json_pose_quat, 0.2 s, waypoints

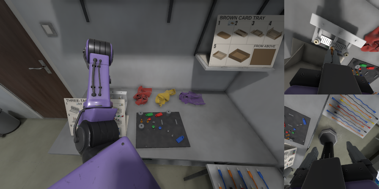R 392 -161 493, 0 0 -100, 0 -100 0, 94. L 241 737 211, 0 0 -100, 91 -41 0, 6. Base. Head 53 45. Camera 99 65 783, 42 56 -71, 80 -60 0
{"right": {"position": [0.392, -0.161, 0.493], "rotation": [0.001, -1.000, -0.001, 0.000], "gripper": 0.094}, "left": {"position": [0.241, 0.737, 0.211], "rotation": [0.001, 0.840, 0.543, 0.000], "gripper": 0.006}, "base": [0.000, 0.000, 0.000], "head": [0.928, 0.791]}

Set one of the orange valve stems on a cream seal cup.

{"right": {"position": [0.392, -0.162, 0.492]}, "left": {"position": [0.193, 0.759, 0.203], "rotation": [-0.002, 0.839, 0.544, 0.001], "gripper": 0.000}}
